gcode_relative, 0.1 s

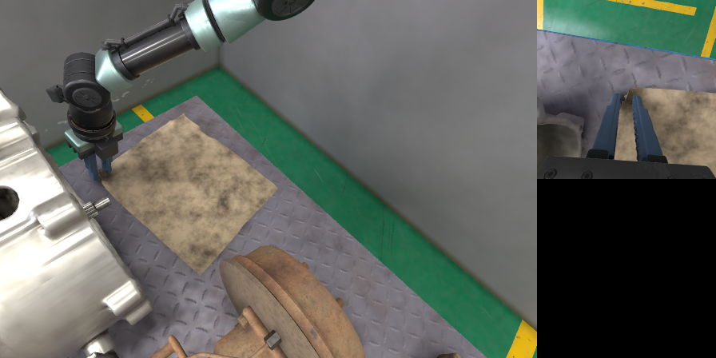R 542 30 25, 21 0 -98, -64 -76 -14, 17. Camera 283 386 600, -13 -53 -84, -99 0 15

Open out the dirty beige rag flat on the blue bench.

G91 G1 X-1.4 Y0.3 Z4.0 A0.0 B0.0 C0.0 S17.9
